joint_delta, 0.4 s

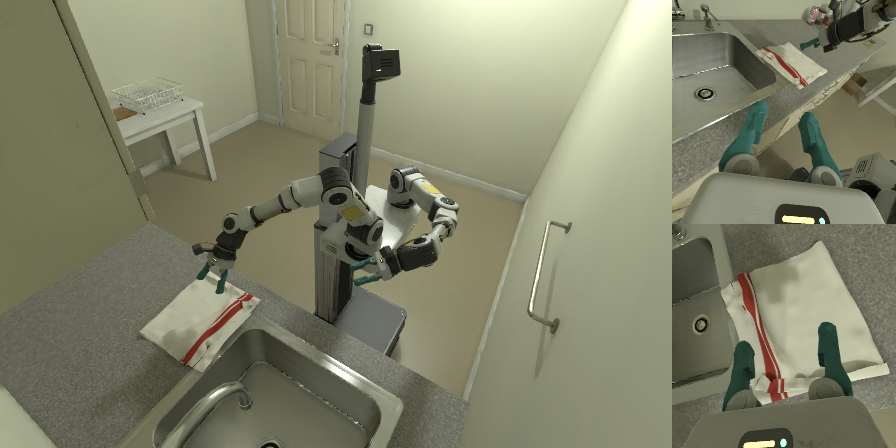R joints 99 27 -40 101 70 42 95, -226 -620 1027, -6 -67 -74, -100 8 1, 72. L joints -33 84 103 59 143 -59 -56, 156 -417 1113, -72 -60 -35, -65 76 4, 36. Torso joints 622. Camera 415 -995 1837, -38 66 -65, 85 52 3

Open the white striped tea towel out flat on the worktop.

R504479489520487512493500 L500500500501500501500500
